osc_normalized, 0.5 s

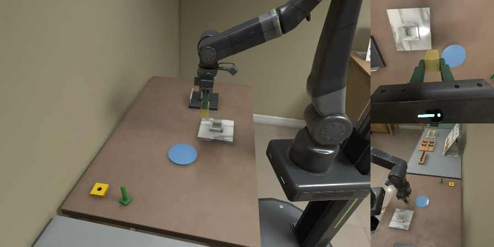R 450 -148 192, 0 0 -100, 21 98 1, 31. Camera 579 595 663, -6 -79 -60, -100 6 1

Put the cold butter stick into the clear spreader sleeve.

[-0.332, -0.293, -0.029, 0.000, 0.006, -0.074, 0.50]
